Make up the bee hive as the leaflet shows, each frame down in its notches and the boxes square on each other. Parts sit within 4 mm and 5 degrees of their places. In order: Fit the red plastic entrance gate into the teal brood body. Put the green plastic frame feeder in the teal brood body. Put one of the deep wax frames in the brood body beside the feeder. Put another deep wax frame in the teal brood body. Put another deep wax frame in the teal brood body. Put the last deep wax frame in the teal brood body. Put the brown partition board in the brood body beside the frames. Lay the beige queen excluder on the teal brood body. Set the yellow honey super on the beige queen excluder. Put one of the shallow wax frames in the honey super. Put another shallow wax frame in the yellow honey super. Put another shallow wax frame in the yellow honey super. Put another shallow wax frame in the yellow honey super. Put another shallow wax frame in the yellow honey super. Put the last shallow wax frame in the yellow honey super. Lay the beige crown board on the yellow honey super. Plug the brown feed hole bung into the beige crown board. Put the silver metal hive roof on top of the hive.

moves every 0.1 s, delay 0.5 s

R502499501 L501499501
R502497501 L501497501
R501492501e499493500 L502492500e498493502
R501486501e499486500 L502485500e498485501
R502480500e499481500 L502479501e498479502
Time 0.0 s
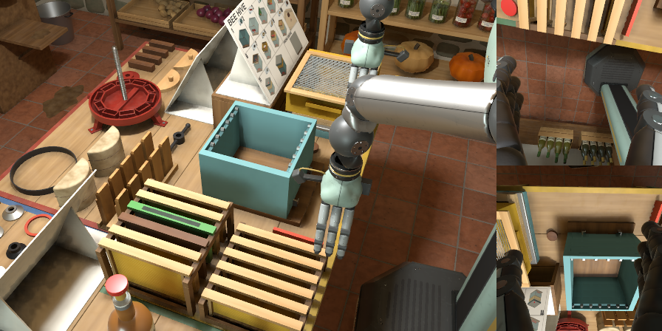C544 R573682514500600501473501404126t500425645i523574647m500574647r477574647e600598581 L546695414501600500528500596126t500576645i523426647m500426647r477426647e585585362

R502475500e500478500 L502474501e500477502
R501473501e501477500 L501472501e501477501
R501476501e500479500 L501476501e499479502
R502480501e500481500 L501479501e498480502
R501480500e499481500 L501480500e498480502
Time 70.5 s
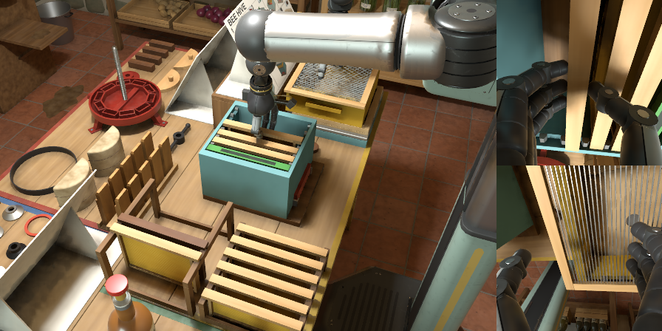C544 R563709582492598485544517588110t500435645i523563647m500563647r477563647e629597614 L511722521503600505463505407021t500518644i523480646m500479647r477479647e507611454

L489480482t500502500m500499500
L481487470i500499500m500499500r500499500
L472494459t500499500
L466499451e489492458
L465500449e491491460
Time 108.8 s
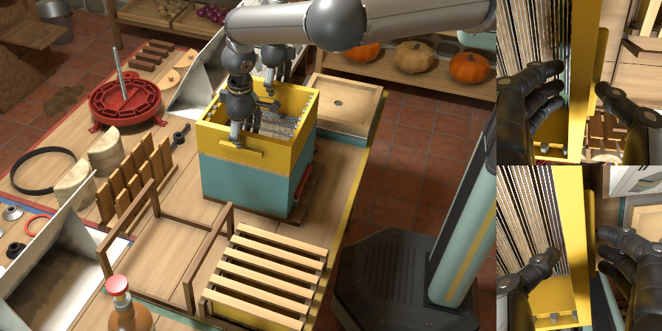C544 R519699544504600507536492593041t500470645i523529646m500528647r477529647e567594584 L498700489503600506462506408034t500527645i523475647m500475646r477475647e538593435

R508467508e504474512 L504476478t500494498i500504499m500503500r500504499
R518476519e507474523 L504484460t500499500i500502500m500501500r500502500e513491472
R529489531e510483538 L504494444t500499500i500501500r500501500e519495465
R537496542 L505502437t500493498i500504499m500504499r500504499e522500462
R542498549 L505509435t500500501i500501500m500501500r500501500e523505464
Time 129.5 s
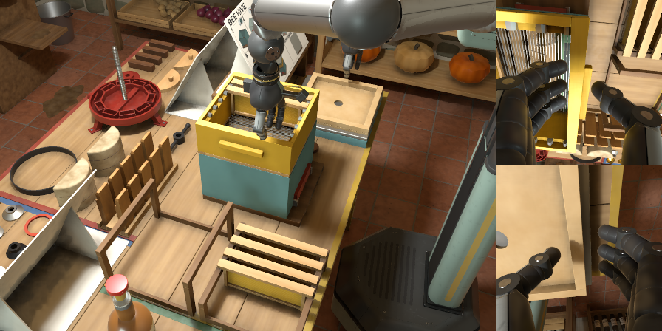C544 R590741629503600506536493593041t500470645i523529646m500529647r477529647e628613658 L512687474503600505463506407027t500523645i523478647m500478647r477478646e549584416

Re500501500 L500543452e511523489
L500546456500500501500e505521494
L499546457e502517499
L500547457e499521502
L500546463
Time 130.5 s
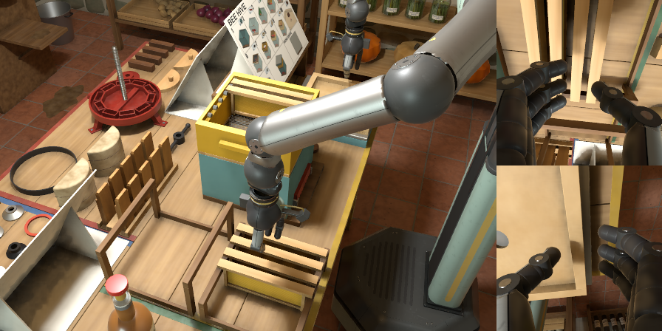C544 R590741629503600506536493593041t500470645i523529646m500529647r477529647e628613658 L510725419503600506463507407027t500523645i523478647m500478647r477478646e563603399

L501499501
hold
L501500501
L500505503
L500512505500499500500
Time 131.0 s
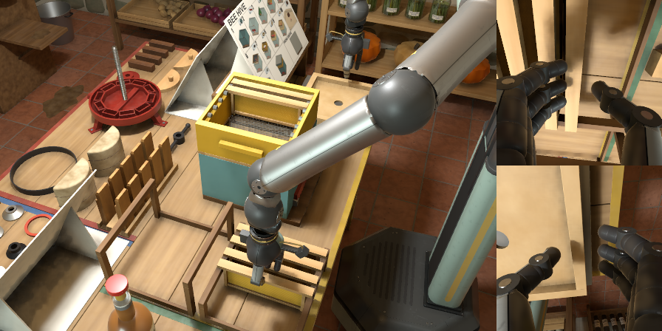C544 R590741629504600506535493593041t500470645i523529646m500529647r477529647e628613658 L510737413503600506463506407027t500523645i523478647m500478647r477478646e560610403

L501515505
L502515505
L501512503
L501508501t500498500i500502500m500502500r500501500
L501504500t500495500i500505500m500505500r500505500
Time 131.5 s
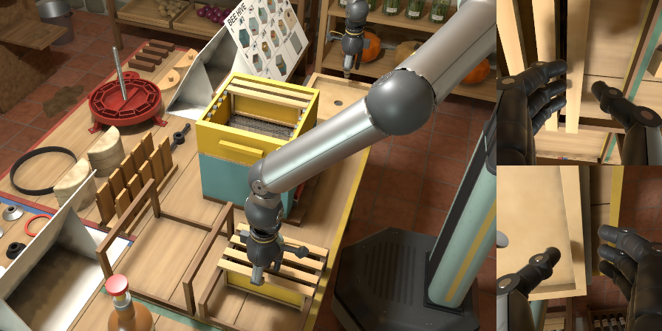C544 R590741629503600506536493593041t500470645i523529646m500529647r477529647e628613658 L510740414503600506463506407027t500523645i523478647m500478647r477478646e559612404

L501502500i500505500m500505500
Lt500495500i500505500m500505500r500505500
Lt500499500i500501500m500501500r500499500
Lt500491496i500505498m500505498r500504498
Lt500482492i500509496m500509496r500509497
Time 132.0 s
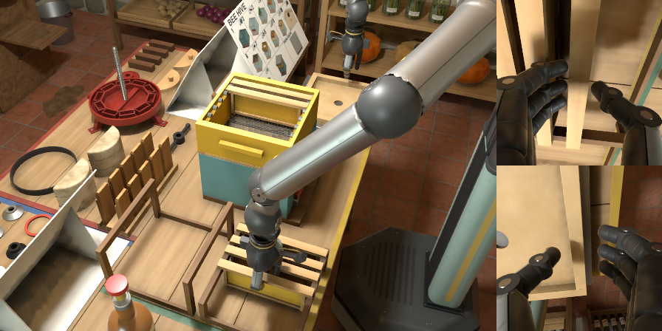C544 R590741629503600506535493593041t500470645i523529646m500529647r477529647e628613658 L510746416503600506464507407023t500521645i523480647m500480647r477480646e558616407

L501497500t500479490i500511495m500511495r500511496
L501489500i500511496m500511496
L501479500t500478490i500512496m500512496r500512496
L502463501m500513496
L502449501t500477490
L501440504e515470481
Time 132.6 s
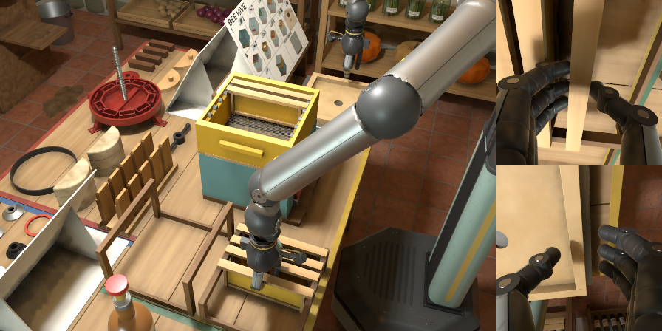C544 R590741629504600506536493593041t500470645i523529646m500529647r477529647e628613658 L510747416503600506464507407017t500518644i523484646m500483646r477483646e558616407

L501436510t500478490m500513495e515471484
L502441523e509477491
L501445537
L501450544t500480490m500512495r500511496
L500450548
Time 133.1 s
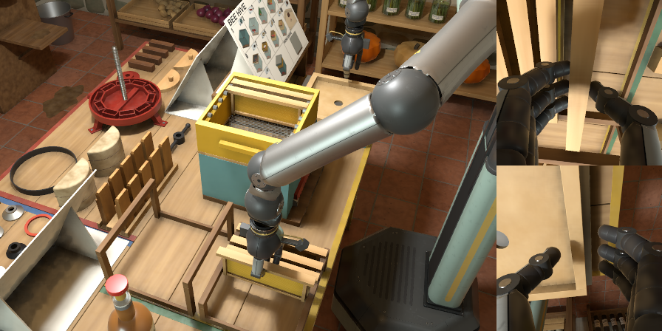C544 R590741629504600506535493593041t500470645i523529646m500529647r477529647e628613658 L510728416502600506464506407016t500517644i523484646m500483646r477483646e564604398

L500451549
L501452548
L501455550e479477521
L501459552e477468526
L501469558e474471532
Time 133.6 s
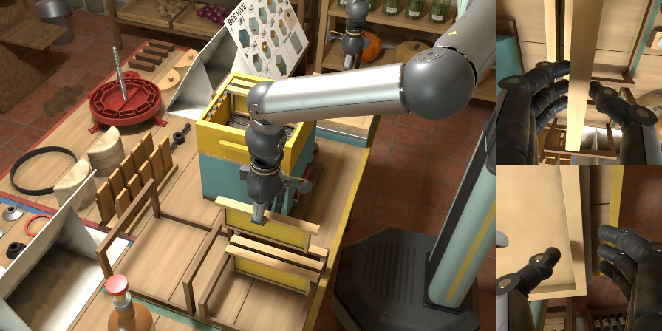C544 R590741629504600506536493593041t500470645i523529646m500529647r477529647e628613658 L510698432502600506464506407016t500517644i523484646m500483646r477483646e566594395

L501483562e471482538
L501492565e470491542
L501497566501500500500e471494547
L501500565e474496549
L501500565e476498554
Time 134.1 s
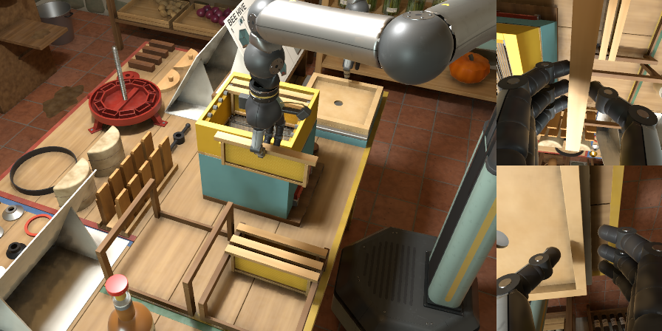C544 R590741629504600506535493593041t500470645i523529646m500529647r477529647e628613658 L509674460502600505464506407016t500517644i523484646m500483646r477483646e556581407

L501500564e479501556
L501499558e485500551
L502499546
L501499528
L501499512
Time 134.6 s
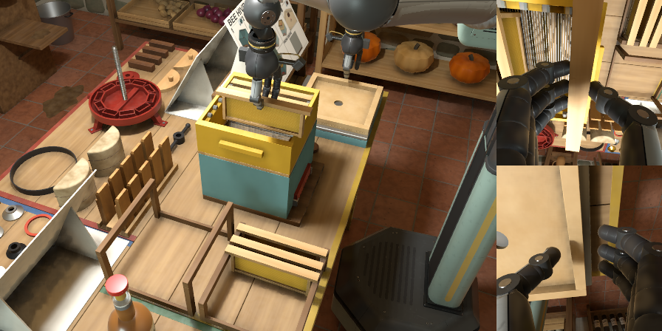C544 R590741629504600506535493593041t500470645i523529646m500529647r477529647e628613658 L509671500502600505464506407016t500517644i523484646m500483646r477483646e541578433

L501499502
hold
hold
hold
hold
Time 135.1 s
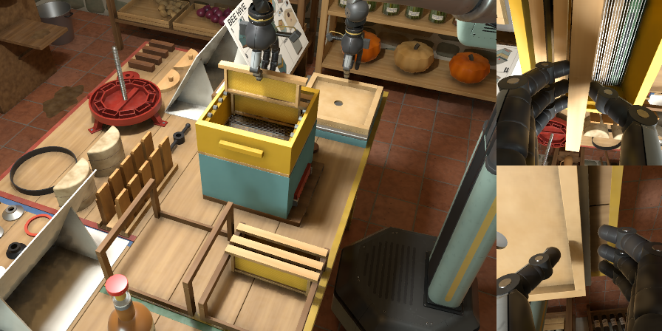C544 R591741629503600506535494593041t500470645i523529646m500529647r477529647e628613658 L509672522502600505464506407016t500517644i523484646m500483646r477483646e536578452

L501512498
L502525497
L502535497
L501539497
L502534498
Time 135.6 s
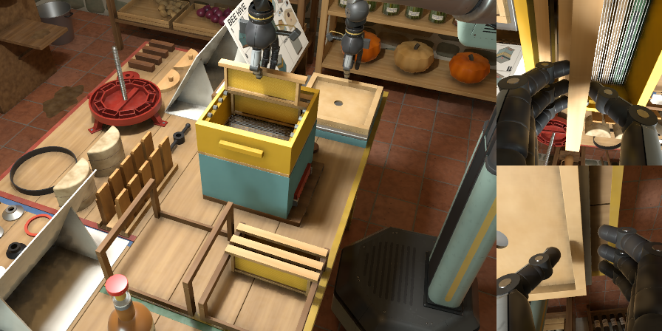C544 R591741629503600506536493593041t500470645i523529646m500529647r477529647e628613658 L509672522502600506464506407016t500517644i523484646m500483646r477483646e536578452

L501523499t500484494i500510497m500510497r500509497
L501517499t500495498i500503499m500503499r500503499e499507507
L502515498t500501500i500499500m500499500r500499500e499506505
L502509498
Li500499500m500499500r500499500
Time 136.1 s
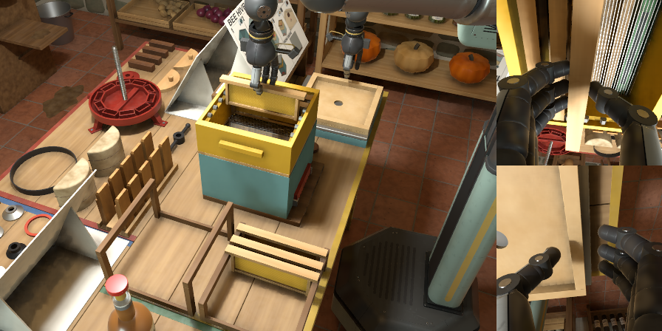C544 R590741629503600506536493593041t500470645i523529646m500529647r477529647e628613658 L510688521503600506464506407016t500517644i523484646m500483646r477483646e534588454

Lt500500499i500498500m500498500r500498500
Lt500501499i500497500m500497500r500497500
L501498500i500496500m500497500r500497500
L501490499m500496501r500496501
L502480496
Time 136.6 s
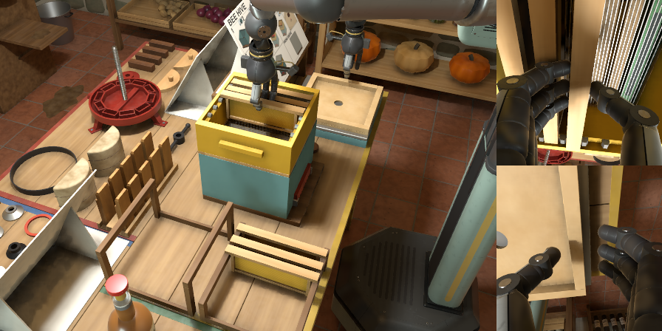C544 R591741629503600506536493593041t500470645i523529646m500529647r477529647e628613658 L510696521502600506464506407020t500520645i523483646m500483646r477482646e534591454

L502478485t500501500m500498500r500499500
L503483471t500501501
L502490454t500502501
L502496440
L503500436e517496453
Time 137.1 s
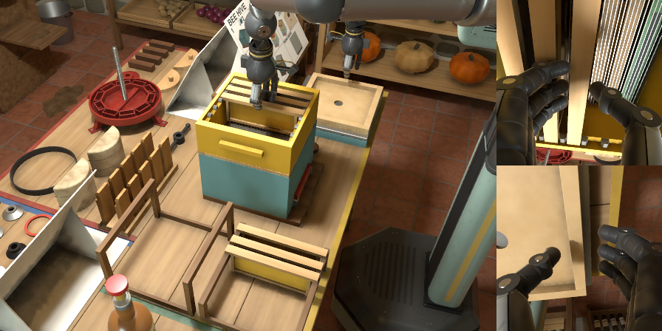C544 R590741629504600506535493593041t500470645i523529646m500529647r477529647e628613658 L510693521502600506464506407024t500521644i523480646m500479647r477479646e534589453

L504500435
L504499436499501500500
L504499435
L504502436
L503507437e528505464
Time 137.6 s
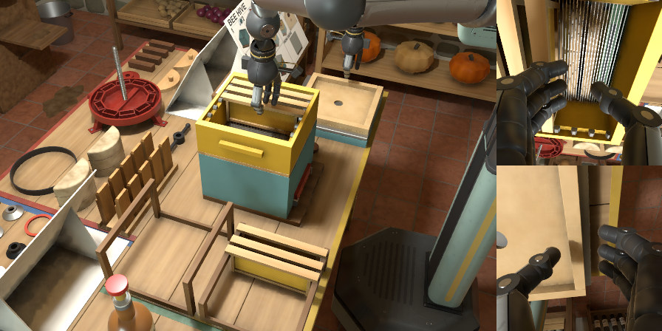C544 R591741629503600506535493593041t500470645i523529646m500529647r477529647e628613658 L510687498502600506464506407027t500522644i523479646m500478646r477479646e541585430

L503518441e523508473
L503531447
L503543454e512522487
L502549462
L502553463
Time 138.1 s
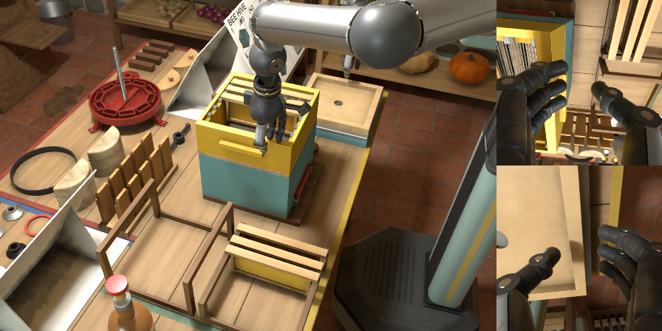C544 R591741629503600506536493593041t500470645i523529646m500529647r477529647e628613658 L512688463502600506463506407027t500523644i523479646m500478646r477479646e557587405

L502551465e500523501
L503552469500501500500
L503550474
L501538485
L501527493
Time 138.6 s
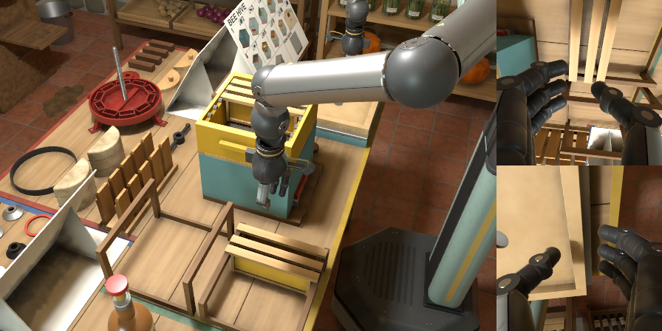C544 R590741629504600506536493593041t500470645i523529646m500529647r477529647e628613658 L513712435503600506463506407027t500523644i523479646m500478646r477479646e563597398

L501512499
L502503501
hold
hold
L501505503
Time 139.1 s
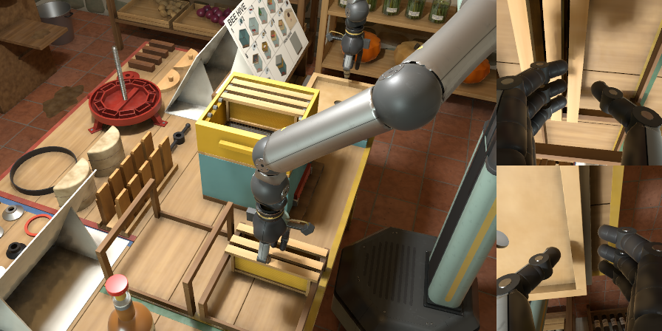C544 R590741629504600506535493593041t500470645i523529646m500529647r477529647e628613658 L513736423504600506462507408027t500523644i523479646m500478646r477479646e560609402

L502512506
L502516506499499501500
L501515504
L501512503
L502509501t500499501i500500501m500500501r500500501
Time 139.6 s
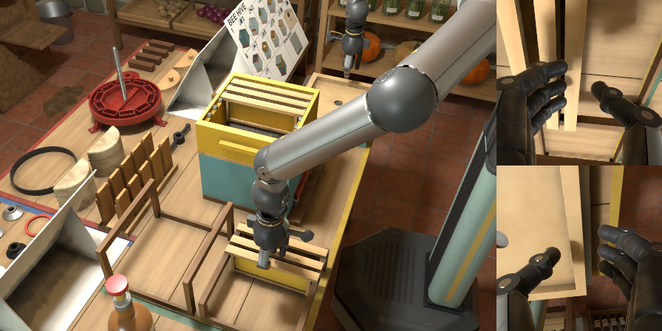C544 R591741629503600506535493593041t500470645i523529646m500529647r477529647e628613658 L514737424503600506462506408027t500523644i523479646m500478646r477479646e560610403

L502507501t500496500i500498501m500498501r500498501
L501502500
L501500500t500495500
Lt500499500i500501500m500501500r500501500
Lt500494498i500504499m500504499r500504499
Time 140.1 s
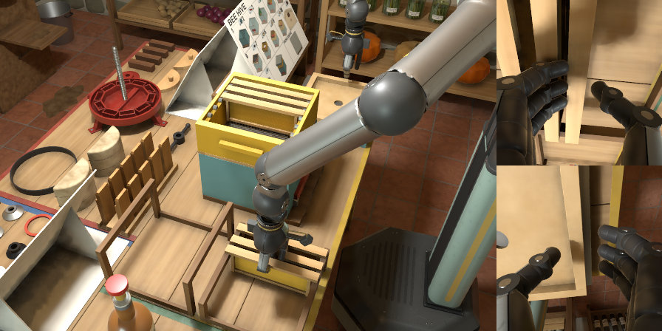C544 R591741629503600506535493593041t500470645i523529646m500529647r477529647e628613658 L514746426502600505463506407026t500523645i523479646m500479646r477479646e558614407

Lt500486495i500509498m500509498r500509498
Lt500478490i500513496m500513496r500513496
Lt500478489i500513496m500513496r500513496
Lt500478489i500513496m500513496r500513496
hold
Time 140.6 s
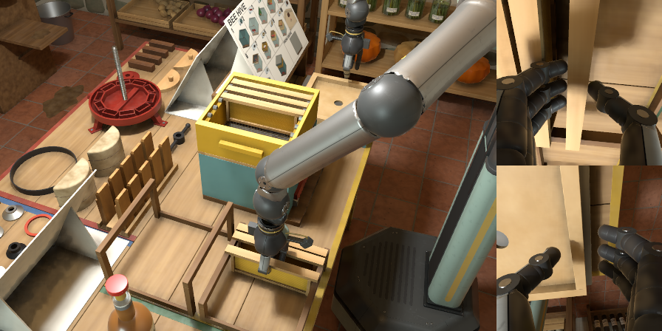C544 R590741629503600506535493593041t500470645i523529646m500529647r477529647e628613658 L514747426502600505463506407021t500518645i523480646m500479646r477479646e558615407

hold
hold
L501490500
L501478500
L501462500
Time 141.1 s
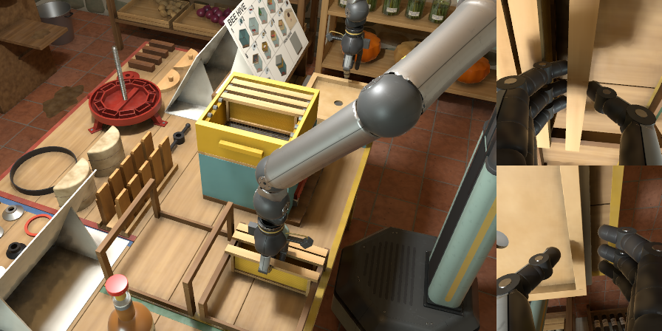C544 R590741629504600506536493593041t500470645i523529646m500529647r477529647e628613658 L514747426502600505463505407016t500516644i523482646m500482646r477482646e557615407

L501449501e510473483
L501439504e514469482
L501436508501500499500
L500439519
L499442530
L498445537
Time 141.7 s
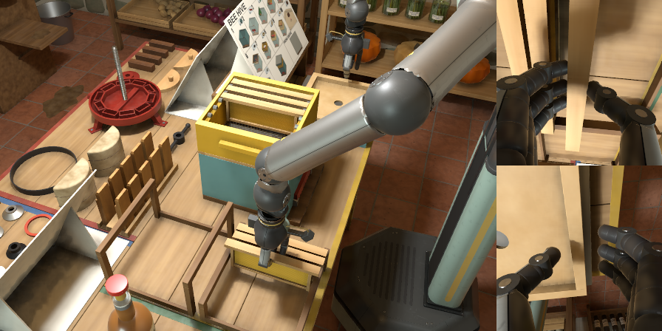C544 R590741629504600506535493593041t500470645i523529646m500529647r477529647e628613658 L514731426502600505463505407016t500516644i523482646m500482646r477482646e562606400

L497446540t500479490
L497445541e484481515
L497447542e481476518
L497454548e476471526
L497464554e473469533
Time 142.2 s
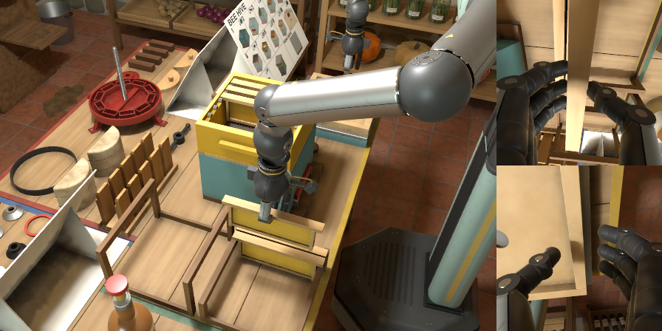C544 R591741629503600506536493593041t500470645i523529646m500529647r477529647e628613658 L513702436502600506463506407016t500516644i523482646m500482646r477482646e567595395

L496478559e470477540
L495490564e468486546
L495498566
L495500564
L496500564
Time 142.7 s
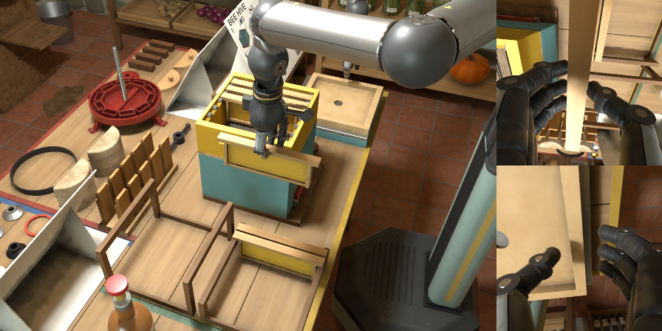C544 R591741629504600506536493593041t500470645i523529646m500529647r477529647e628613658 L511675460502600505463506407016t500516644i523482646m500482646r477482646e556582406

L497500558
L498499545e487499542
L499499529e493498529
L500499513
hold
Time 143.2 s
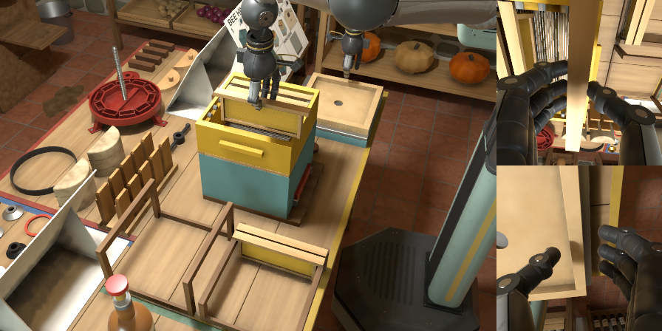C544 R590741629504600506535493593041t500470645i523529646m500529647r477529647e628613658 L507671498503600505463505407016t500516644i523482646m500482646r477482646e541578433

L500499498
L500499498
L501501499
L501511498
L501523497
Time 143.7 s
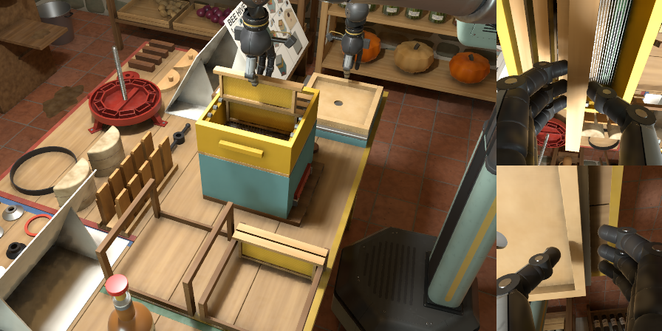C544 R591741629503600506535494593041t500470645i523529646m500529647r477529647e628613658 L506672513503600505463506407016t500516644i523482646m500482646r477482646e537578446

L501535497
L502540496t500480491
L501533497
L501524498t500485494i500510497m500509497r500509497
L502517499t500495498i500503499m500503499r500503499
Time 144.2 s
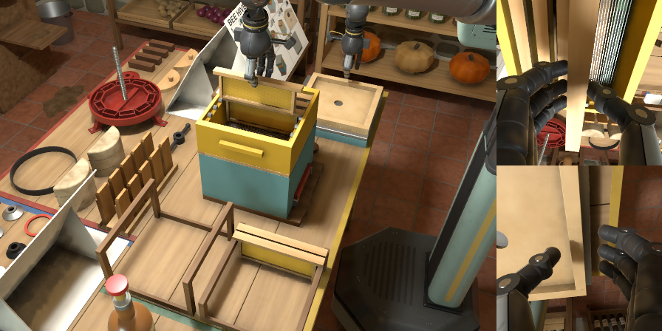C544 R591741629503600506536493593041t500470645i523529646m500529647r477529647e628613658 L506675513503600505463506407016t500516644i523482646m500482646r477482646e536581446

L502515499t500500499i500499500m500499500r500499500
L501508499t500500499e499502505
Lt500500499i500499500m500499500r500499500
Li500498500m500498500r500498500
Lt500501500i500497500m500497500r500497500
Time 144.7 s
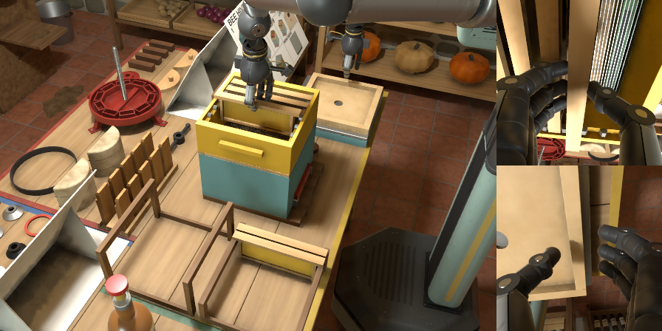C544 R590741629504600506535493593041t500470645i523529646m500529647r477529647e628613658 L506693512503600505463506407017t500516644i523482646m500482646r477482646e535590448

L501498499i500497500m500497500r500497500
L501489499t500501500i500497500m500497500r500497500
L502480496i500497500m500497500r500497500
L503478484t500502500i500499500m500500501r500499500
L505483470t500503500i500501500m500501500r500501500
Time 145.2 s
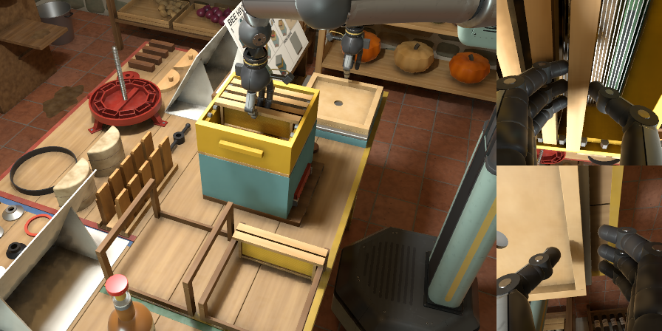C544 R591741629504600506536493593041t500470645i523529646m500529647r477529647e628613658 L506696512503600505463506407021t500518644i523480646m500480646r477480646e535590448

L507491454
L508497441t500502501m500501500
L509500436e522497450
L510499435
L510500434t500501500
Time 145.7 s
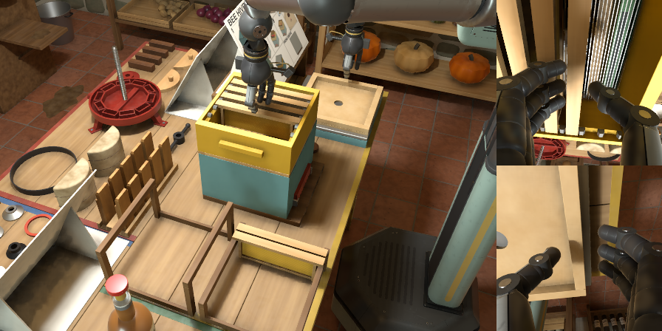C544 R591741629503600506536494593041t500470645i523529646m500529647r477529647e628613658 L507688508502600505463506407025t500520644i523477646m500477647r477477646e537586440

L510502436
L510512439
L509524445
L507539454
L505551465
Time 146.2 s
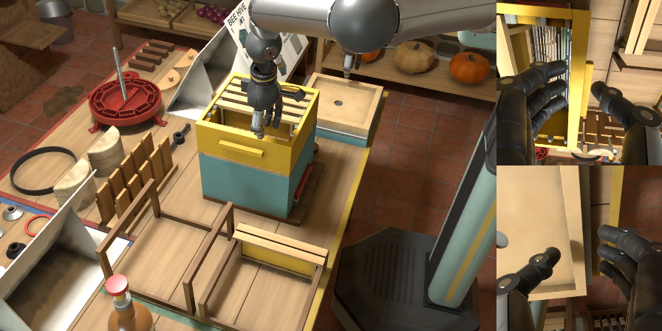C544 R590741629503600506535493593041t500470645i523529646m500529647r477529647e628613658 L511687475502600506463506407027t500523645i523478646m500478647r477478646e550586413

L504556472
L504557475
L504557478e496527506
L504554482
L503541489
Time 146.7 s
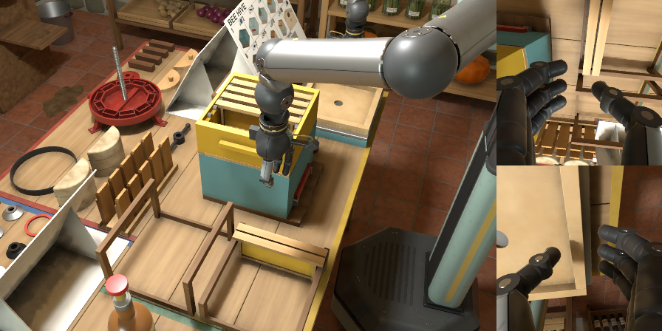C544 R591741629503600506536493593041t500470645i523529646m500529647r477529647e628613658 L516704444503600506463507407027t500523645i523478646m500478647r477478646e562594399

L501526496
L501513500
hold
hold
hold
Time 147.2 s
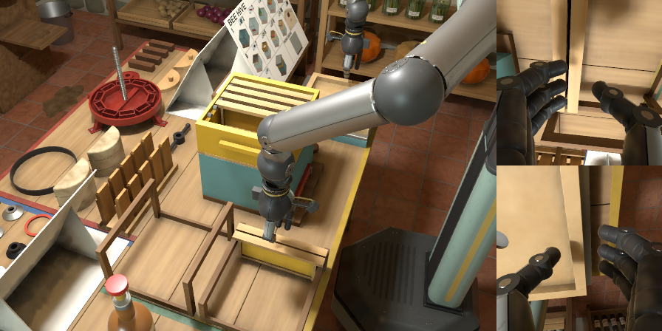C544 R590741629503600506536493593041t500470645i523529646m500529647r477529647e628613658 L517732433504600506463506407027t500523645i523478646m500478647r477478646e560607402

L504498507
L506497514
L505498511
hold
hold
